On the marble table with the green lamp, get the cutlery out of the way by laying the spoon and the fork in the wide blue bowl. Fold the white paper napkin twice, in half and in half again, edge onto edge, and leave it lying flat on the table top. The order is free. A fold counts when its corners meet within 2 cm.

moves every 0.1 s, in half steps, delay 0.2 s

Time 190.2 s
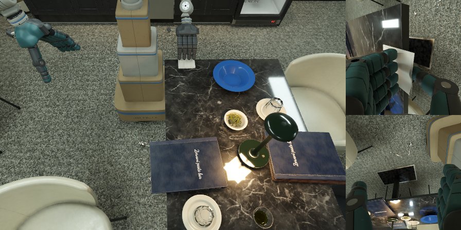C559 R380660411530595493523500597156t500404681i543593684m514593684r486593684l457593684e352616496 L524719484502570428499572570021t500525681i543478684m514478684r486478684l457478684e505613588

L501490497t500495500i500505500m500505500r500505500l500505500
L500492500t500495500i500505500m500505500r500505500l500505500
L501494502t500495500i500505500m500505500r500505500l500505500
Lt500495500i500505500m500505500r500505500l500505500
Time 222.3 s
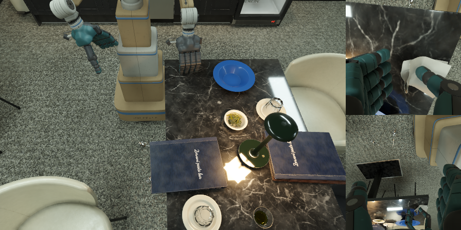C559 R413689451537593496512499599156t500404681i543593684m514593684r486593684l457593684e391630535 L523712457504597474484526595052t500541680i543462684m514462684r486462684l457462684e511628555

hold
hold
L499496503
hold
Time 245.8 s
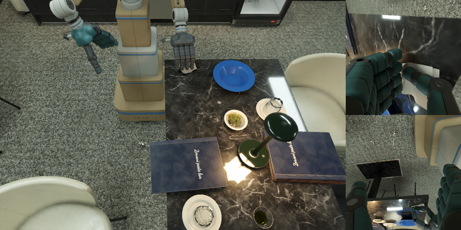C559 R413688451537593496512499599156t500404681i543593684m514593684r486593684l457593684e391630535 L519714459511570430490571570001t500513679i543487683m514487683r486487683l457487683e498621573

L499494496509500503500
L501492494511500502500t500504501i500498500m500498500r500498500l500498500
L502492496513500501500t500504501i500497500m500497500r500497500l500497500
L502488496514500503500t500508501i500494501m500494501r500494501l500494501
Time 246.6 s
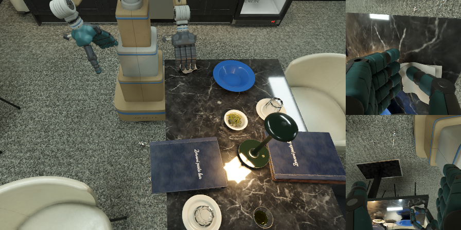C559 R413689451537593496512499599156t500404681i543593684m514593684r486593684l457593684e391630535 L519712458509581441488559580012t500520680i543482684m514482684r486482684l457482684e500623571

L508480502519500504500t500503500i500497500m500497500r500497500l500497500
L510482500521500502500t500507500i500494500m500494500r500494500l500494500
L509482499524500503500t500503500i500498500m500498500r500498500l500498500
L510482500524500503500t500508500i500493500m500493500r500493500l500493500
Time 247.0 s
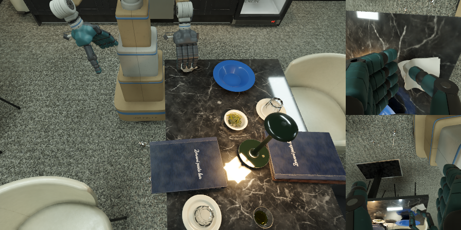C559 R413688451537593496512499599156t500404681i543593684m514593684r486593684l457593684e391630535 L521708458507588452487548587023t500526680i543477684m514477684r486477684l457477684e503624568

L509480499522500504500t500508500i500493500m500493500r500493500l500493500
L504486502514500503500
hold
hold
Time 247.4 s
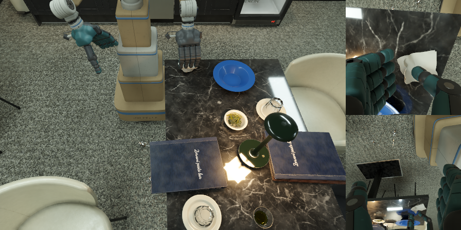C559 R413689451537593496512499599156t500404681i543593684m514593684r486593684l457593684e391630535 L523704458505594467486533593037t500533680i543469684m514469684r486469684l457469684e509626562

L498498501
L500498500503498501500
L509502499511492502500
L516506499521486505500t500502500i500498500m500498500r500498500l500498500
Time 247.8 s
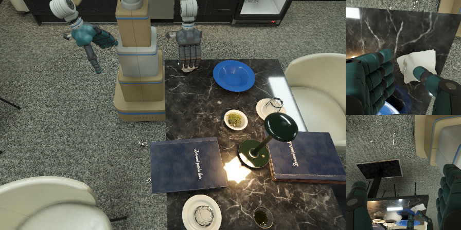C559 R413688451537593496512499599156t500404681i543593684m514593684r486593684l457593684e391630536 L523704459505595469486532594042t500536680i543468684m514468684r486468684l457468684e510626561

L520506498525482507500
L520506498526480506500t500502500i500497500m500497500r500497500l500497500
L516508499527486508500t500503500i500497500m500497500r500497500l500497500
L510510498528492510500
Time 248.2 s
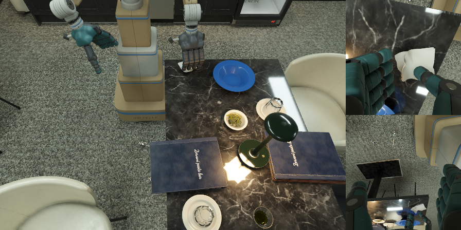C559 R413689451537593496512499599156t500404681i543593684m514593684r486593684l457593684e391630535 L526706458504599484474517595044t500537680i543466684m514466684r486466684l457466684e516628552

L504512499530496508500t500503500i500497500m500497500r500497500l500497500
L502514499531498510500t500503500i500498500m500498500r500498500l500498500
L501516497531500510500t500503500i500498500m500498500r500498500l500498500
L499514498528500510500t500503500i500498500m500498500r500498500l500498500
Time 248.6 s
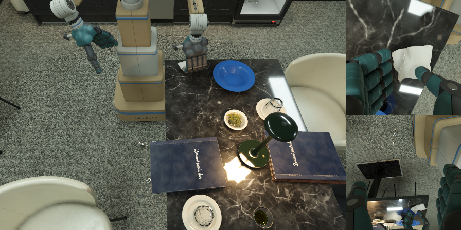C559 R413688451537593496512499599156t500404681i543593684m514593684r486593684l457593684e391630536 L528710458498600506468494595050t500539680i543463684m514463684r486463684l457463684e523628538

L496508505513500505500
L497502509497500499500t500499500i500501500m500501500r500501500l500501500
L496500515489500495500t500499500
L495500513488500496500t500497500i500503500m500503500r500503500l500503500
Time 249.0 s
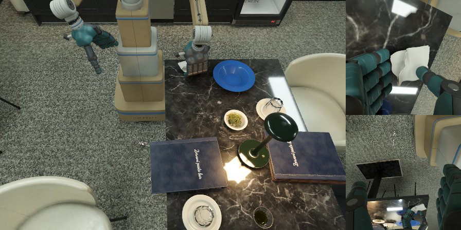C559 R414689450537593496512499599156t500404681i543593684m514593684r486593684l457593684e391630536 L528713458492597521469477592054t500542680i543461684m514461684r486461684l457461684e526627524

L494504512485500496500i500501500m500501500r500501500l500501500
L496506508480500492500t500493499i500503499m500503499r500503499l500503499
L496508508476500490500t500496500i500504500m500504500r500504500l500504500
L495506511476500490500t500494498i500504499m500504499r500504499l500504499
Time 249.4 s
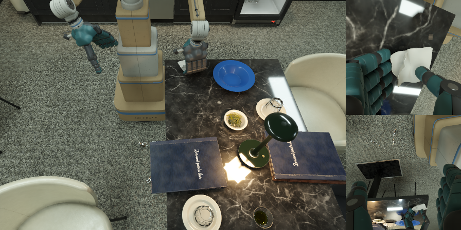C559 R413688451537593496512499599156t500404681i543593684m514593684r486593684l457593684e391630536 L528714460496599511468488594050t500539680i543463684m514463684r486463684l457463684e524628532

L494502509484500494500t500487497i500507499m500507499r500507499l500507499
L496500508t500481494i500509498m500509498r500509498l500509498
L496500505497500499500t500482495i500508498m500508498r500508498l500508498
L497498507t500486496i500507499m500507499r500507499l500507499
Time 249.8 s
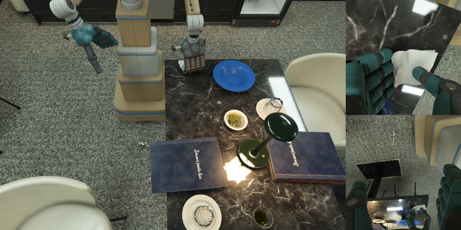C559 R413688451537593496512499599156t500404681i543593684m514593684r486593684l457593684e391630536 L527715462501600497468503595035t500531678i543469683m514469683r486469683l457469683e519628543

L497498507i500506500m500506500r500506500l500506500
L496498508497500499500t500494499i500505500m500505500r500505500l500505500
L496496508493500497500t500496500i500504500m500504500r500504500l500504500
L497494509489500495500t500496501i500504500m500504500r500504500l500504500
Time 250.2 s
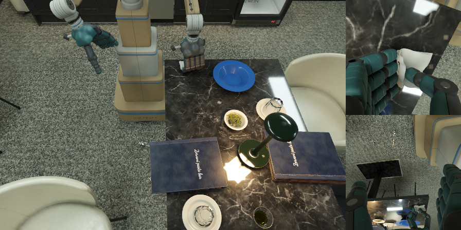C559 R413689451537593496512499599156t500404681i543593684m514593684r486593684l457593684e391630535 L527716462501600496468504595012t500516674i543478682m514478682r486478682l457478682e519628545

L496494512481500494500
L495494513473500489500t500496500i500504500m500504500r500504500l500504500
L493496515470500489500t500496500i500504500m500504500r500504500l500504500
L495496513470500489500t500495498i500505499m500505499r500505499l500505499
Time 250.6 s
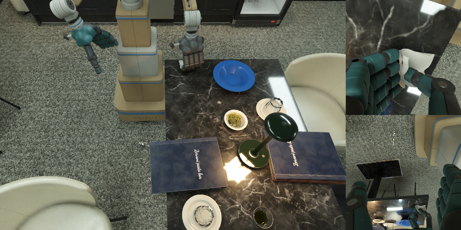C559 R413689451537593496512499599156t500404681i543593684m514593684r486593684l457593684e391630536 L527715464505599485468515594004t500513675i543482682m514482682r486482682l457482682e515628552

L495496513474500491500t500495499
L495498511481500494500t500497500i500503500m500503500r500503500l500503500
L497498507t500499501i500502500m500502500r500502500l500502500
L498498504496500498500t500500501
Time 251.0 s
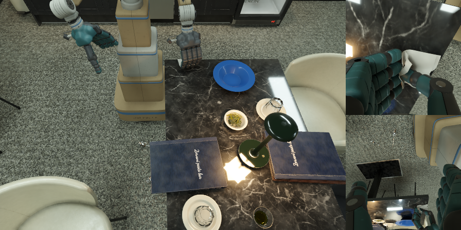C559 R413688451537593496512499599156t500404681i543593684m514593684r486593684l457593684e391630535 L526715467511594466470535589000t500509675i543486681m514486681r486486681l457486681e507625565

Lt500502501i500501500m500501500r500501500l500501500
Lt500501501
Lt500498500i500502500m500502500r500502500l500502500
hold
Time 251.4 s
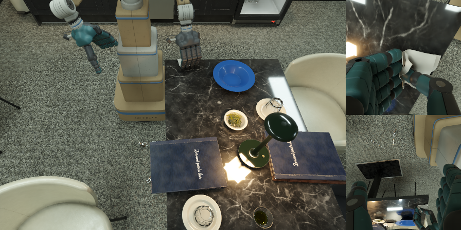C559 R413689451537593496512499599156t500404681i543593684m514593684r486593684l457593684e391630535 L525715467512592464470538587000t500510676i543486682m514486682r486486682l457486682e504624568

hold
Li500502500m500502500r500502500l500502500
Lt500499500
Lt500500501
L499496498500502500500t500501501i500501500m500501500r500501500l500501500
L502492492500506500500t500502501
L501488484500510500500t500502501
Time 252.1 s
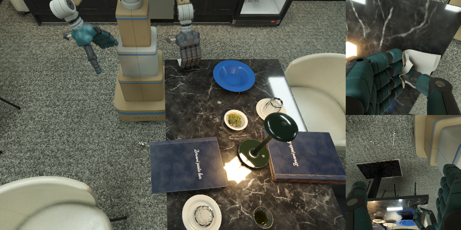C559 R413689451537593496512499599156t500404681i543593684m514593684r486593684l457593684e391630535 L525715467512592464470538587000t500511677i543487682m514487682r486487682l457487682e504624568

L501490477500510500500t500503501i500499500m500499500r500499500l500499500
L500494476500510500500t500503502
L500498476500510500500
L500498476500510500500t500502501
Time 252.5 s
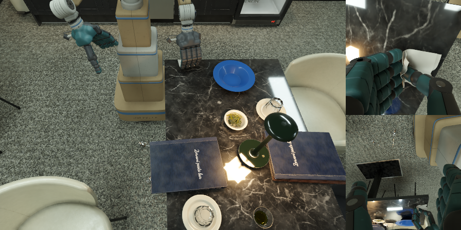C559 R413688451537593496512499599156t500404681i543593684m514593684r486593684l457593684e391630535 L526714464510592463476538589000t500513678i543488683m514488683r486488683l457488683e507625565

L498496477500510500500
L500496478500510500500i500500501m500500501r500500501l500500501
L500498483506506501500t500501501
L500498490512500504500
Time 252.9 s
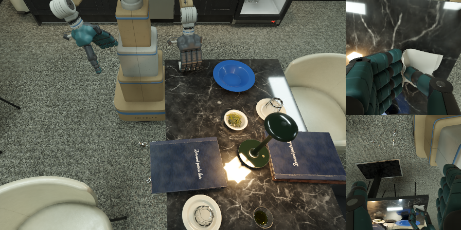C559 R413688451537593496512499599156t500404681i543593684m514593684r486593684l457593684e391630535 L526714458507592463483538591002t500515679i543487683m514487683r486487683l457487683e510626561

L500496493514500503500t500502501i500499500m500499500r500499500l500499500
L501496494514500503500t500503500i500498500m500498500r500498500l500498500
L499496496515500504500t500507500i500494500m500494500r500494500l500494500
L501496494515500504500t500503500i500497500m500497500r500497500l500497500
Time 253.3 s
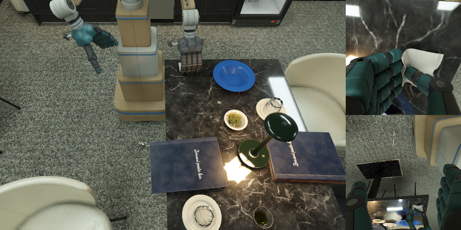C559 R413688451537593496512499599156t500404681i543593684m514593684r486593684l457593684e391630535 L526714455505595469484531594003t500516680i543486684m514486684r486486684l457486684e513627555

L501496497513500501500t500507500i500494500m500494500r500494500l500494500
L499494498510500500500t500503500i500498500m500498500r500498500l500498500
L497494502506500501500t500507500i500494500m500494500r500494500l500494500
L498492504504500502500t500503500i500498500m500498500r500498500l500498500
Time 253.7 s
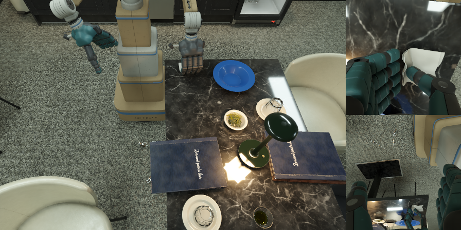C559 R413689451537593496512499599156t500404681i543593684m514593684r486593684l457593684e391630536 L526714454503598479484521596013t500520680i543482684m514482684r486482684l457482684e516628548

L497492507504500499500t500507500i500494500m500494500r500494500l500494500
L498492504504500499500t500503500i500498500m500498500r500498500l500498500
L496490505t500507500i500494500m500494500r500494500l500494500
L497486507498500501500t500503500i500498500m500498500r500498500l500498500
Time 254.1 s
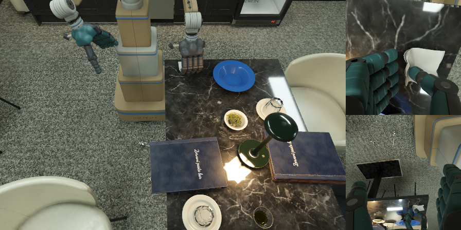C559 R413688451537593496512499599156t500404681i543593684m514593684r486593684l457593684e391630536 L526713454503599483484517597023t500526680i543477684m514477684r486477684l457477684e517629546

L498480511494500499500t500507500i500494500m500494500r500494500l500494500
L497476514492500498500t500503500i500498500m500498500r500498500l500498500
L496476512492500498500t500507500i500493500m500493500r500493500l500493500
L496478512492500498500t500507500i500493500m500493500r500493500l500493500
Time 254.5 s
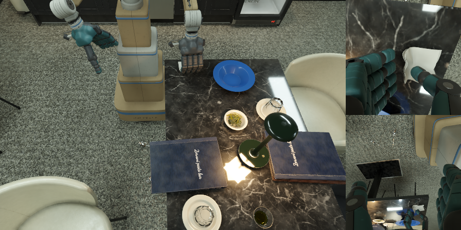C559 R413689451537593496512499599156t500404681i543593684m514593684r486593684l457593684e391630536 L526710456503598483484517597032t500531680i543472684m514472684r486472684l457472684e516628548

L497484507
hold
hold
hold
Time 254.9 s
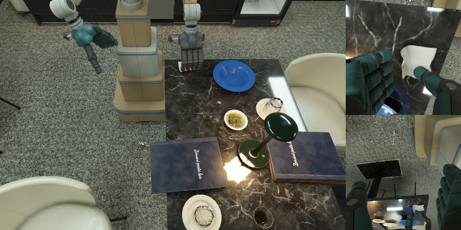C559 R413688451537593496512499599156t500404681i543593684m514593684r486593684l457593684e391630536 L525706458503597477484523596046t500537680i543465684m514465684r486465684l457465684e515627554

L499494506503500501500t500497500i500503500m500503500r500503500l500503500
L498488511507500500500t500491500i500509500m500509500r500509500l500509500
L496482515514500503500t500488500i500513500m500513500r500513500l500513500
L494480519519500504500t500488500i500513500m500513500r500513500l500513500
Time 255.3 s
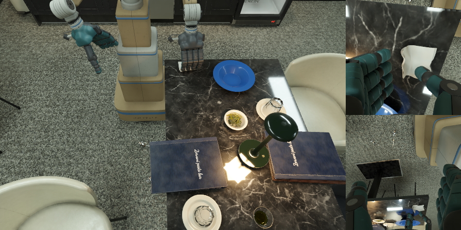C559 R413689451537593496512499599156t500404681i543593684m514593684r486593684l457593684e391630535 L525706458503598478484522596048t500539680i543464684m514464684r486464684l457464684e515627554

L495478521522500504500t500488500i500513500m500513500r500513500l500513500
L495478521522500504500t500488500i500506500m500506500r500506500l500506500
L497482517517500503500t500495500i500506500m500506500r500506500l500506500
L498488511511506502500t500495500
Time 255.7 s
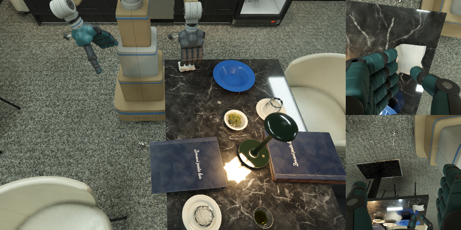C559 R413689451537593496512499599156t500404681i543593684m514593684r486593684l457593684e391630536 L525703462501600491483509598021t500527680i543479684m514479684r486479684l457479684e517628550

L497492507506542501500t500498499i500502499m500502499r500502499l500502499
L498494504503580501500t500493498i500503499m500503499r500503499l500503499
L499496503501596502500t500499500i500501500m500501500r500501500l500501500
L498498501498598501500t500496499i500502500m500502500r500502500l500502500
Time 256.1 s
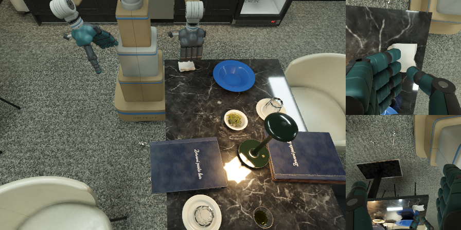C559 R413688451537593496512499599156t500404681i543593684m514593684r486593684l457593684e391630536 L524700464500600499496501600010t500520680i543485684m514485684r486485684l457485684e519628547

L498498501500598500500t500493497i500503499m500503499r500503499l500503499
L498498501500598500500t500500501i500501500m500501500r500501500l500501500
L498496501500598500500i500499500m500499500r500499500l500499500
L499496503500600500500
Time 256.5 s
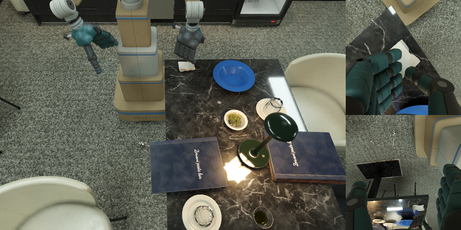C559 R413688451537593496512499599156t500404681i543593684m514593684r486593684l457593684e391630536 L524700464500600500565500576003t500516679i543487683m514487683r486487683l457487683e519628547

L498496501499600503500
L498498501499598503500
L498498501500598500500
L498498501500598500500
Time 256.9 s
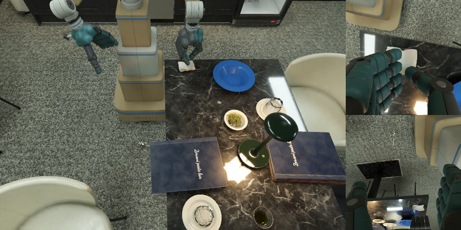C559 R413688451537593496512499599156t500404681i543593684m514593684r486593684l457593684e391630536 L524700464500600500599500511005t500517680i543486683m514486683r486486683l457486683e519628547

L498496501500598500500
L498496501498598501500
L497496502498598501500
L499498503498592501500
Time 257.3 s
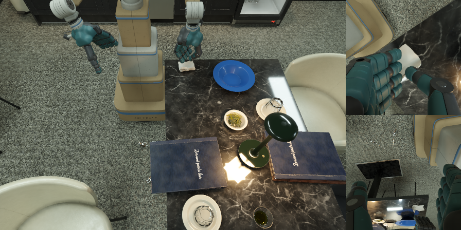C559 R413688451537593496512499599156t500404681i543593684m514593684r486593684l457593684e391630536 L524700464500600500581500441005t500518680i543486683m514486683r486486683l457486683e519628547

L499500506496558498500
L498504508489520495500
L496508512481502494500
L496510515474498491500
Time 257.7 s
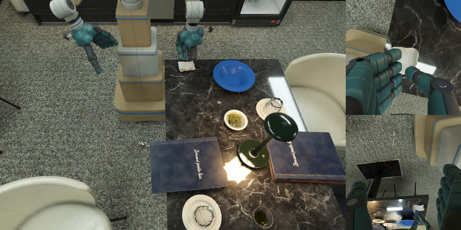C559 R413688451537593496512499599156t500404681i543593684m514593684r486593684l457593684e391630536 L525701464500600499531499405005t500518680i543486683m514486683r486486683l457486683e518628548

L496512515472498490500
L497514514472498490500
L497524509478500493500
L497534507488500496500
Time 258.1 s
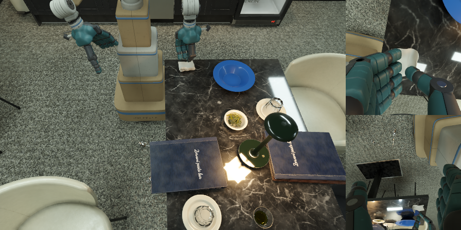C559 R413688451537593496512499599156t500404681i543593684m514593684r486593684l457593684e391630536 L524703467505598482529481406006t500518680i543486683m514486683r486486683l457486683e511626560

L498536504493500497500
L501530504
L501526504
L499520503
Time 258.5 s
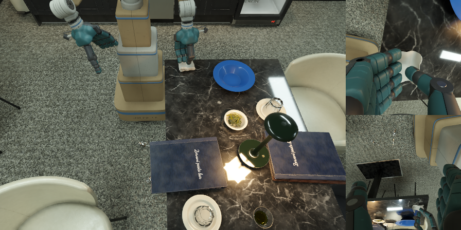C559 R413689451537593496512499599156t500404681i543593684m514593684r486593684l457593684e391630535 L524710467509595472529470409006t500518680i543486683m514486683r486486683l457486683e506625565

L497510502
hold
Lm500499501r500499501l500499501
Li500499501
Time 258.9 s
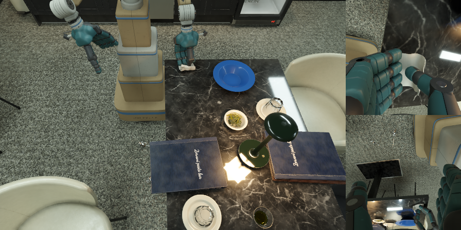C559 R413688451537593496512499599156t500404681i543593684m514593684r486593684l457593684e391630535 L524715468509595471528470409005t500518680i543487683m514487683r486487683l457487683e506625565

Lm500498501r500498501l500498501
Lm500498501r500498501l500498501
hold
Lm500497502r500497502l500497502
L499498503
L499486503
L496480501
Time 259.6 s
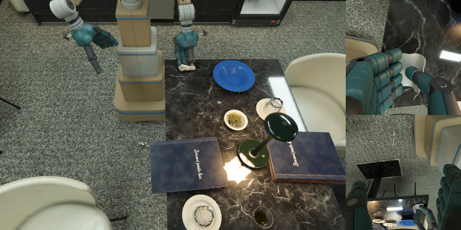C559 R413689451537593496512499599156t500404681i543593684m514593684r486593684l457593684e391630535 L524715468509595471528470409005t500518680i543487683m514487683r486487683l457487683e506625565

L486482500m500499500r500499500l500499500
L477492499m500500499r500500499l500500499
L473502499m500501499r500501499l500501499
L478508500
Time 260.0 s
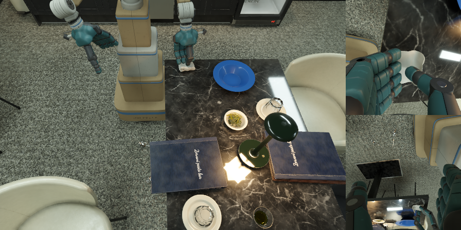C559 R413688451537593496512499599156t500404681i543593684m514593684r486593684l457593684e391630535 L522712468509595471529470409006t500518680i543485684m514485684r486485684l457485684e505625565

L488514501
L497514499
L502506499504500502500
L502502496507500503500t500503500i500496500m500496500r500496500l500497500
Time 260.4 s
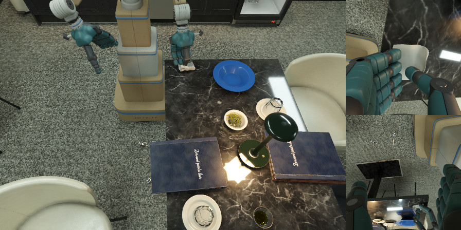C559 R413689451537593496512499599156t500404681i543593684m514593684r486593684l457593684e391630535 L519714467509595471529470409006t500518680i543486683m514486683r486486683l457486683e500625564

L503502493507500503500
L503502493507500503500t500504500i500493501m500493501r500493501l500495501
L504502495509500503500t500504500i500493501m500493501r500493501l500495501
L504502495509500503500t500504500i500492501m500492501r500492501l500495501
